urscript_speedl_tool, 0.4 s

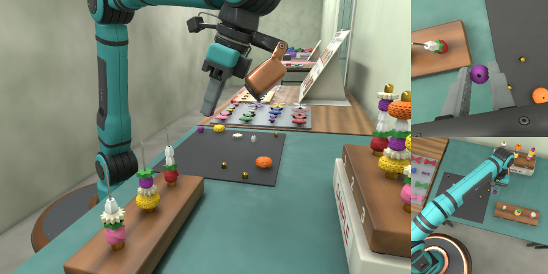R 2 125 553, -35 93 12, 30 -1 95, 22. Camera 301, -1 32 95, 100 4 0

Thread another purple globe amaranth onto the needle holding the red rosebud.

speedl(in_tool([0.058, -0.108, 0.012, 0.00, 0.00, 0.00]), a=5)
rq_move(211)
